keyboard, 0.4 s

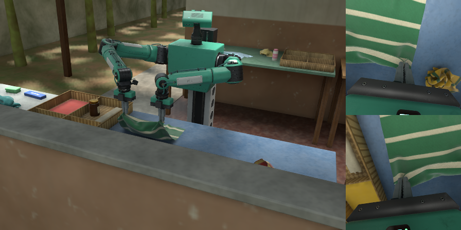R -243 745 1678, 0 100 0, 92 0 -40, 3. L -40 745 1591, 0 100 0, 91 0 -40, 3. Base. Camera 903, 1 41 91, 100 -2 0

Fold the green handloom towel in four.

R> a10 f22 s22 L> a8 f21 s21
